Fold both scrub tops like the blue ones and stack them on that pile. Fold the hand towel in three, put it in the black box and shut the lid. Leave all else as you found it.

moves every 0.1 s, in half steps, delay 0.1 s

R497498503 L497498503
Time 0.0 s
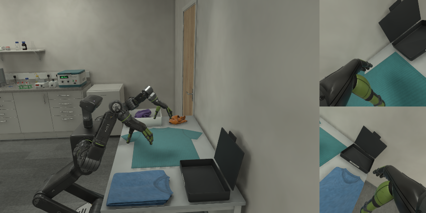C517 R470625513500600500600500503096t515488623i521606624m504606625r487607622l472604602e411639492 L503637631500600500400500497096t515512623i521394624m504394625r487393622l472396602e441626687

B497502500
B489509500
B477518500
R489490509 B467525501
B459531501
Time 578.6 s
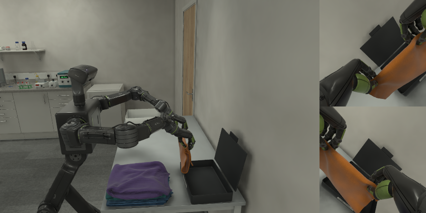C517 R535647534516599504596483521005t520541624i526560626m505562624r488555621l472558609e462595462 L533646581517598498402517512003t516461624i522444627m503444626r487451622l473451610e453594647

B506467501
B504474501
B503481501
B502488501
hold
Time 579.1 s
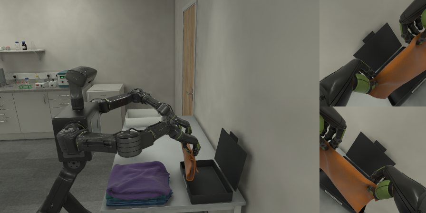C517 R539647518516599504596483522005t520541624i526560626m505562624r488555621l472558609e466595447 L537647565517598498402517512003t516461624i522444627m503444626r487451622l473451610e456594631

hold
hold
hold
hold
hold
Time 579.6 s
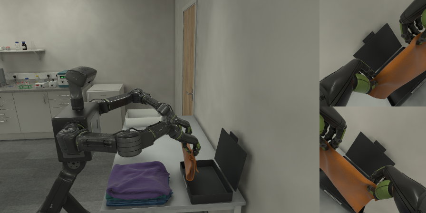C517 R539647519517599504596483522005t520541624i526560626m505562624r488555621l472558609e466595446 L537647566517598498402517512003t516461624i522444627m503444626r487451622l473451610e456594630

hold
hold
hold
R507498498500500497500 L506498497
R521498495 L518498492501498496500
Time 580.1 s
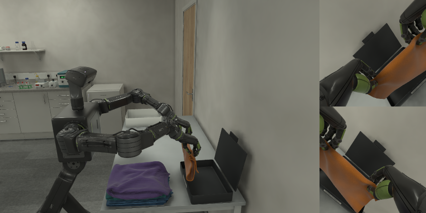C517 R539647518516599504596483522005t520541624i526560626m505562624r488555621l472558609e466595445 L537647565517598498402517512003t516461624i522444627m503444626r487451622l473451610e457594630

R535500492500498494500 L531498488501498493500
R544502492500496492500 L539500488503498491500
R548504493498496490500 L542504488503496491500
R547504494498498490500 L541508489503496491500
R547508494500498489500 L539508490503496491500
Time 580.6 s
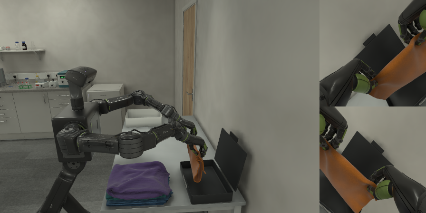C517 R550648516522598503595478524004t520541623i526560626m505562624r488555621l472558609e468597448 L546647562522597500403522510003t516461624i522444627m503444626r487451622l473451610e460596623

R547508497500496489500e512512528 L541510492503496489500
R547510500500496489500 L542512496503496489500e515516464
R547510500500498489500 L542514499501498490500e516516463
R545514502500500489500 L544514500501498490500e513518463
R544522503501500490500 L544522503501500490500
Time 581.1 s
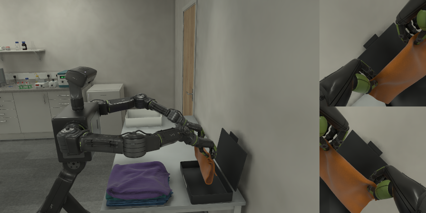C517 R563651515530595503592470526004t520542623i526560626m505562624r488554621l472558609e471600455 L559651561530595503405530508003t516461624i522444627m503444626r487451622l473451610e465600614

R540526505501500490500 L541526506501500490500
R538522506501500490500 L538526506501500490500
R533528506501500490500 L533532503501500490500
R530534503501500490500 L528536505501498490500
R521542501500500492500 L521542504501498490500
